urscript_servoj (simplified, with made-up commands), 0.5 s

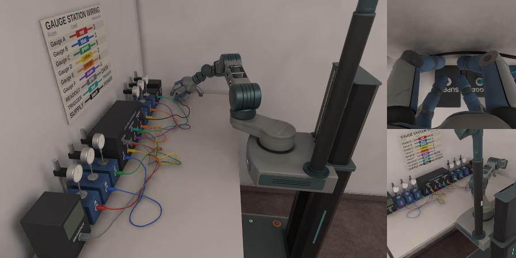R joints 31 44 69 55 -56 23 -81, 594 -540 892, 79 0 -62, 43 71 56, 31, tips 0 -27 157, 26 0 157, 0 22 158, -22 0 157. Torso joints 593. Base. Camera 287 956 1566, 11 -85 -52, -99 -13 0
servoj([0.5446, 0.7627, 1.2011, 0.9663, -0.9768, 0.4067, -1.4195])
rq_move(206)
set_thumb([0.000, -0.027, 0.157])
set_index([0.026, 0.000, 0.157])
set_middle([0.000, 0.022, 0.158])
set_ring([-0.022, 0.000, 0.157])
set_torso([0.593])
set_base([0.000, 0.000, 0.0000])

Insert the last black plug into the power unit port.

servoj([0.1383, 1.0771, 0.9522, 1.2932, -0.5100, 0.1387, -1.1924])
rq_move(209)
set_thumb([0.000, -0.025, 0.157])
set_index([0.025, 0.000, 0.157])
set_middle([0.000, 0.024, 0.158])
set_ring([-0.023, 0.000, 0.157])
